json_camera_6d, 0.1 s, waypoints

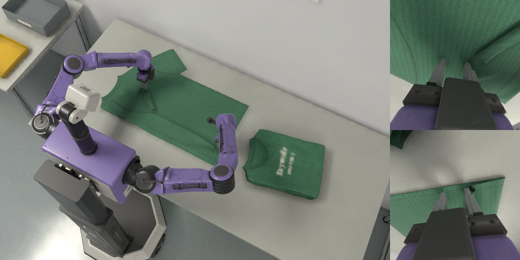R 136 62 1937, -1 45 89, -47 79 -40, 45. L -252 -245 2093, -1 46 89, -46 79 -41, 45. Base. Camera 2582, 1 -45 -89
{"right": {"position": [0.136, 0.062, 1.937], "rotation": [0.884, 0.419, -0.208, -0.467, 0.786, -0.404], "gripper": 0.045}, "left": {"position": [-0.252, -0.245, 2.093], "rotation": [0.886, 0.416, -0.205, -0.464, 0.786, -0.409], "gripper": 0.045}, "base": [0.000, 0.000, 0.000]}

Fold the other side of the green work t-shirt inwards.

{"right": {"position": [0.142, 0.046, 1.945], "rotation": [0.885, 0.418, -0.207, -0.466, 0.788, -0.402], "gripper": 0.045}, "left": {"position": [-0.245, -0.257, 2.099], "rotation": [0.888, 0.412, -0.207, -0.461, 0.788, -0.408], "gripper": 0.045}, "base": [0.000, 0.000, 0.000]}
